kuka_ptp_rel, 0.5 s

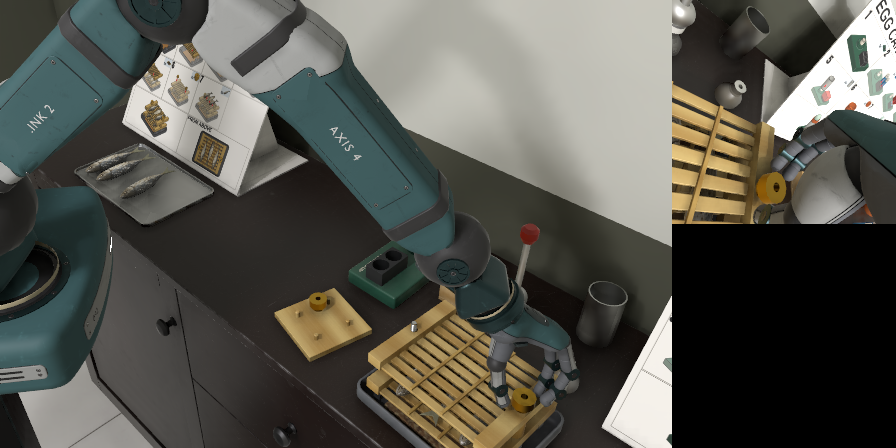R joints 14 39 102 3 -23, 642 -149 966, -4 -23 -97, 100 6 -5, 35, tips 15 22 124, 24 72 126, 7 72 125. Torso joints 708. Base. Camera 343 -625 1597, 12 79 -60, 99 -15 1

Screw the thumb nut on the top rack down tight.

PTP_REL {A1 -0.01, A2 0.08, A3 -0.06, A4 -0.02, A5 0.01}
GRIP(8.3)
SET_thumb({thumb_x 0.2, thumb_y 8.9, thumb_z 0.0})
SET_index({index_x 0.1, index_y -12.1, index_z 0.2})
SET_middle({middle_x 0.0, middle_y -9.6, middle_z 0.8})
